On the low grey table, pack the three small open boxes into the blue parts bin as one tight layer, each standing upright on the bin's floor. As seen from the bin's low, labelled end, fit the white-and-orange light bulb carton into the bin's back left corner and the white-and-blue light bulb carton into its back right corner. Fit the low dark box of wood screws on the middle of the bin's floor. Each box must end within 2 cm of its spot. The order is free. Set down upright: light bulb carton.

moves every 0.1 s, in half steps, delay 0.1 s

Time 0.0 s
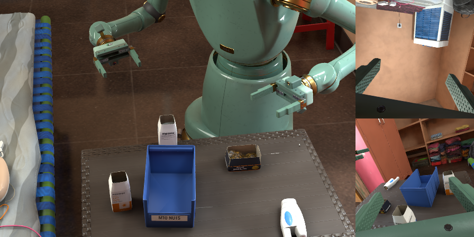C539 R452764639542507409409507459110e475768744 L558747570414506450549483414110e657735649

hold
R500506500e484496513 L500506500
R500524500e461494531 L500522500e488528511
R499542502501500498500e451500539 L498538499501500498500e478550521
R499546502e454508534 L498544499e472560526
R500538503e460510526 L502540501500500500500e470558528
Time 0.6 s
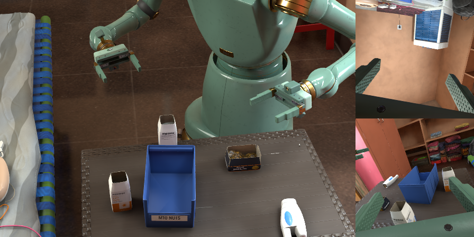C539 R452771639541507409409508459110e468767749 L558753570414507450549483414110e654740651

R500524503e466504520 L502526501499500502500e472548526
R502508501499500502500e474494516 L500508503e479532519
R502498501e487492508 Le489514509
Re496496502 L502498501
hold
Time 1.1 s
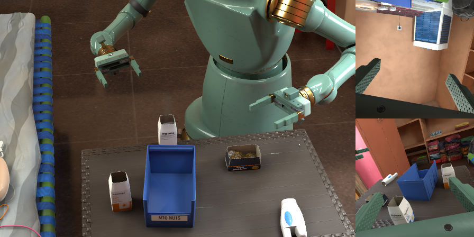C539 R452775639541507409409507459110e460768754 L558758570414507450549483414110e648750656

hold
hold
L498498499499500502500
L493492495500498507500e499504494
L489484492499496512500e499506487
L484478488501496516500e498510482
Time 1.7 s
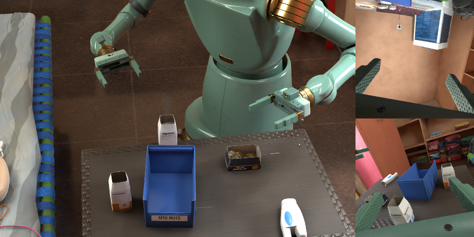C539 R452775639542507409409508459110e460768754 L558757569414505449549484415110e648751656

L477476484503494520500e494516474
L473476479507492522500e492520470
L471480475510488524500e491522464
L471486472514486522500e490522459
L468498473519486518500e489520453
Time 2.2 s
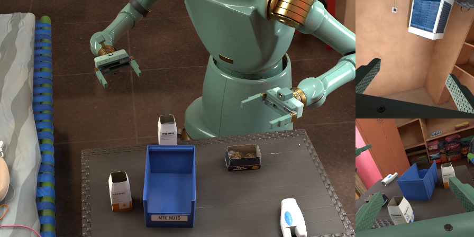C539 R452775639542507409409508459110e460768754 L552751564418492444557497418110e647755648

L462510474525486513500e488520448
L460528477531488505500e487516442
L453552487536492491500e485514438
L451570500537496479500e484510435
L451586517539502466500e485504431
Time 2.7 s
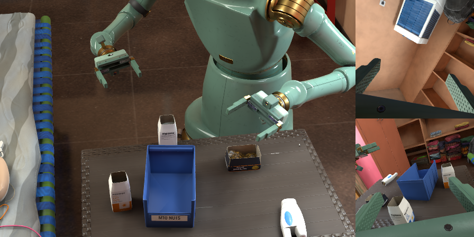C539 R452775639542507409409508459110e460768754 L541757558425501433565521427110e643760634

L459598537539510454500e487496428
L469602559536518445500e487492428
L483602573534526438500e489490429
L502596584529536435500e487484432
L521588588524542434500e489480439
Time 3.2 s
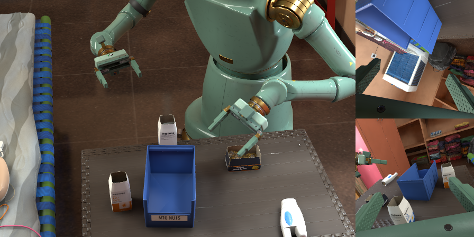C539 R452775639542507409409508459110e460768754 L531779567430545445567518428110e639761617

L537574587520546436500e489480443
L548560581518546439500e490480449
L557546569516546445500e491480454
L559532556513542453500e493480461
L555524546510538461500e493484468
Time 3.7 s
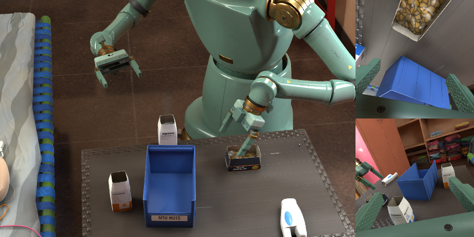C539 R452775639541507409409508459110e460768754 L539800588455587481540501409110e636756604

L548516536507532469500e493486475
L537508524506524477500e495488482
L525502513504516483500e496494488
L511500505
L503500502501502498500
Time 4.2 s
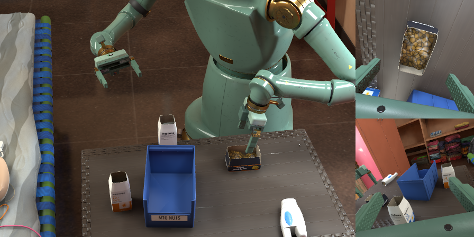C539 R452775639542507409409508459110e460768754 L552805598480598498511500401110e635752598

hold
L500500500500500500500
hold
L500510500500500500488
L502532501
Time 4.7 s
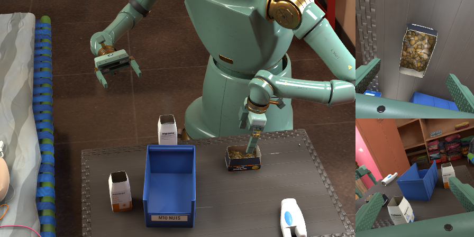C539 R452775639542507409409508459110e460768754 L552805598481598498510500400110e635753598

L501552498
L500564497
L496566499
L493562500
L491552499e486528524
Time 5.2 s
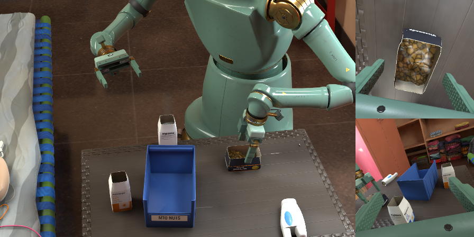C539 R452775639542507409409508459110e460768754 L552819598481598498510500400098e634758603

L491542499e488524521
L496526499
L497512500
L500502500
hold
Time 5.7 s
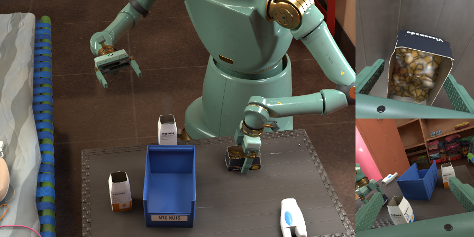C539 R452775639542507409409508459110e460768754 L550828598481598498510500400098e631762607

L502498501500500500460
L502498501500500500460
L500498500500500500460
L500500500500500500490
L500500500500500500490
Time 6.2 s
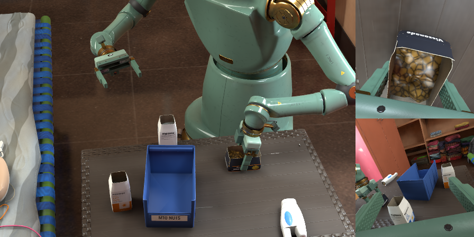C539 R452775639542507409409508459110e460768754 L550828598481598498510500400072e632762607

L500500500500500500490
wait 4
L500474500
L500448500
L495422497
L489406492500502500500e494482467
L479400488500504500500
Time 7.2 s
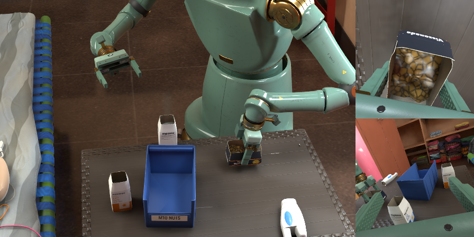C539 R452775639542507409409508459110e460768754 L550819597481598498510500400072e632759604

L469406481
L456418472500504500500
L448428466500506500500
L442444464
L446460465499502502500
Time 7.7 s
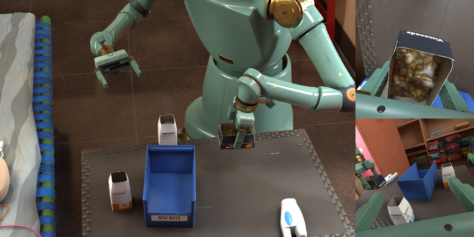C539 R452775639542507409409508459110e460768754 L541798592482598499506501400072e622757591

L466476479
hold
L500494500
hold
L495496497
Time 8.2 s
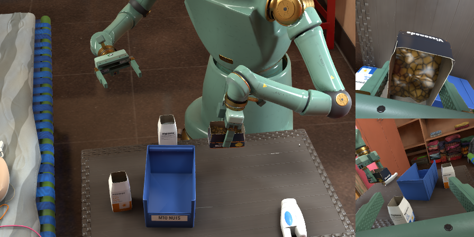C539 R452775639542507409409508459110e460768754 L534793587481598499505500400072e614757585

L468490480500502500500e463512494
L436486460500504500500e429514482
L415486443499504502500
L409490438499504502500
L406494439499506502500
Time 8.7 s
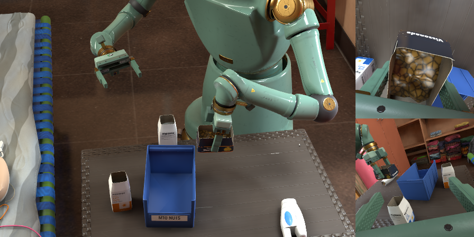C539 R452775639541507409409508459110e460768754 L522792579481598500503501400072e602759582

L406494439499506502500
L409494441499504502500e401500499
L413494443499504502500e404494504
L424500452
L440502460
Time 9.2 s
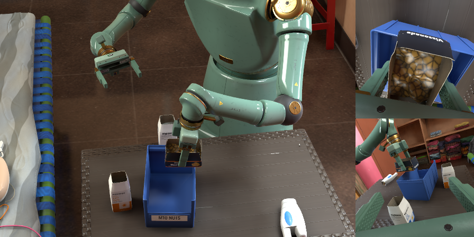C539 R452775639541507409409508459110e460768754 L498792563482598502498501400072e575759580

L467502477
L490498490
hold
hold
hold
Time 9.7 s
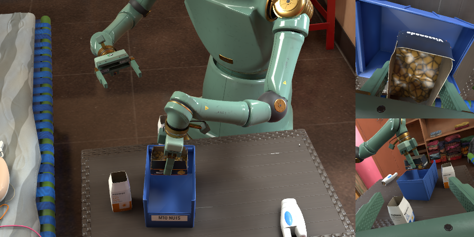C539 R452775639542507409409508459110e460768754 L490793558481598501498500400072e567757581

hold
L502494501
L502492501
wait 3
L501520496
L500546493
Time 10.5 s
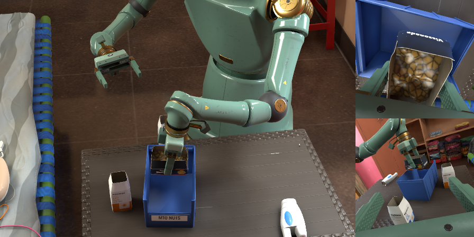C539 R452775639542507409409508459110e460768754 L490792558481598501498500400072e567757581

L501568496
L501572498
L502578501
L502576501497500500500
L502572501e499512512
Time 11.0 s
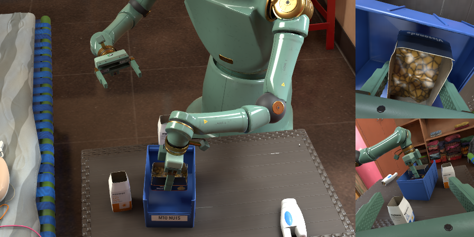C539 R452775639542507409409508459110e460768754 L490808556481598501498501400072e566762585

L500562503e505484479
L500550503e508456454
L504534498e504444449
L505516496e501460467
Le503484485
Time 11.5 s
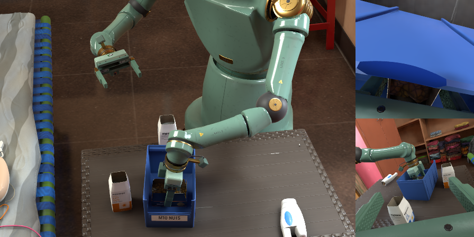C539 R452775639541507409409508459110e460768754 L489827557481598500498499400072e567756580

hold
hold
L503502500500500500516
hold
hold
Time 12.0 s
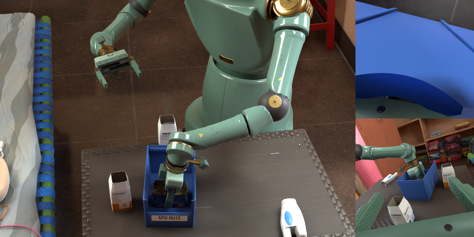C539 R452775639542507409409508459110e460768754 L490827556481598500498500400073e567754578

hold
L499492502
L499460502
L500424500
L500398500
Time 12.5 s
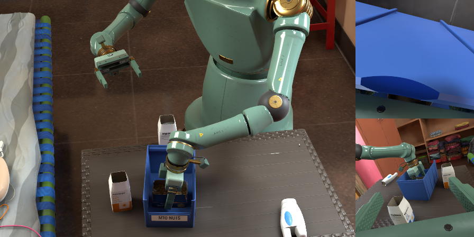C539 R452775639542507409409508459110e460768754 L490824556481598500498500400088e568753577

L500388500500498500460
L499392504504492498460
L499404512508486499460
L497430522512476496481
L497456532515468496500
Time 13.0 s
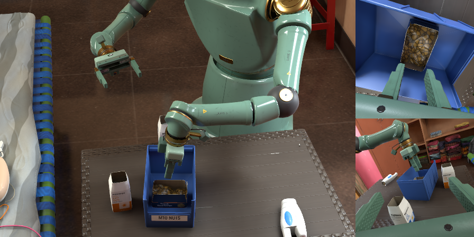C539 R452775639542507409409508459110e460768754 L490800557481598500502501400035e572744570

L495476538516466494500
L495486538516464494500
L494492540515464493500
L496494541515464493500
L496494541516466492500
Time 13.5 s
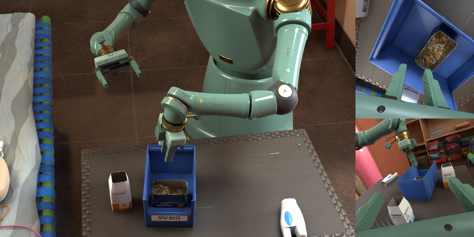C539 R452775639542507409409508459110e460768754 L489792566484598509534514407028e570740569

L497494539516466492500e490488498
L495496538514464490500
L495496538513464492500
L496496541514466490500
L496494541512466489500
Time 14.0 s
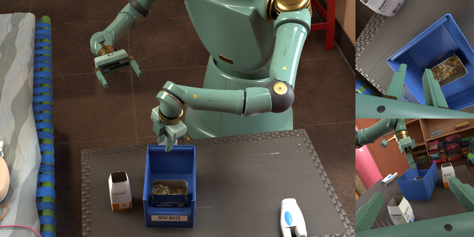C539 R452775639542507409409508459110e460768754 L487791577487598517563522426028e567739569

L494494540512464489500
L495494538512464489500
L497494539514466488500
L497494539514466488500
L496496541512466486500
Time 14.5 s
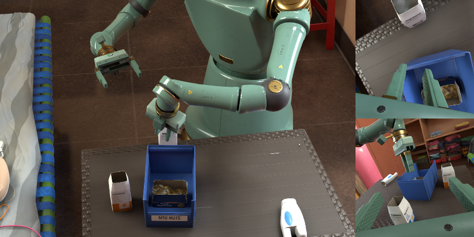C539 R452775639542507409409508459110e460768754 L486790587490596525585521453028e564737569

L497496539512466486500
L495496538512466486500
L497498539512466484500
L496500541512466484500
L494504540512466484500
